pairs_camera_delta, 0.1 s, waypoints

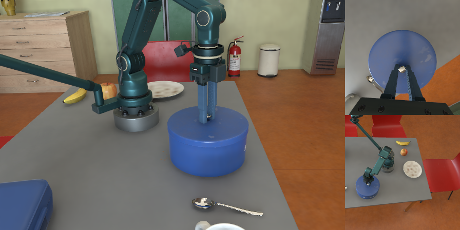R 86 2 698, 4 90 43, 75 -31 59, 20. Camera 415, -4 -90 -43

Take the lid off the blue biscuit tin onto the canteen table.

position x=-2 y=-4 z=-2 rotation rx=+0.4 ry=+0.2 rz=-0.5 grip=-19
